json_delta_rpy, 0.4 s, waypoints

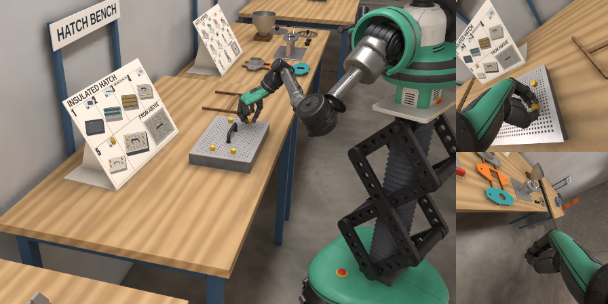R 490 -479 137, -14 -35 -93, 85 -53 7, 0, tips 15 48 122, 24 51 126, 5 46 123, -10 43 56, -22 42 51. L 429 331 65, 0 0 -100, -73 -69 0, 10, tips 15 -33 124, 23 -58 125, 6 -58 125, -10 -43 56, -22 -42 51. Base. Camera -646 1579 831, 60 -64 -48, -72 -69 1

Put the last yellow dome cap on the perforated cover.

{"right": {"position": {"x": 0.3, "y": 0.4, "z": 0.0}, "thumb": {"thumb_x": 3.1, "thumb_y": 24.0, "thumb_z": -13.0}, "index": {"index_x": -4.3, "index_y": -15.9, "index_z": -7.3}, "middle": {"middle_x": 0.1, "middle_y": -10.0, "middle_z": -6.0}, "ring": {"ring_x": -0.3, "ring_y": -0.1, "ring_z": 0.2}, "little": {"little_x": 0.4, "little_y": 0.0, "little_z": 0.6}}, "left": {"position": {"x": 0.1, "y": 0.0, "z": -2.3}, "grip": 0.00, "thumb": {"thumb_x": 0.8, "thumb_y": -10.9, "thumb_z": -3.5}, "index": {"index_x": -1.2, "index_y": 5.9, "index_z": -2.0}, "middle": {"middle_x": 0.5, "middle_y": 4.4, "middle_z": -2.0}, "ring": {"ring_x": -0.1, "ring_y": -0.2, "ring_z": 0.0}, "little": {"little_x": 0.3, "little_y": 0.0, "little_z": -0.1}}, "base": {"forward": -0.1, "left": -0.3, "turn_left": 0.0}}
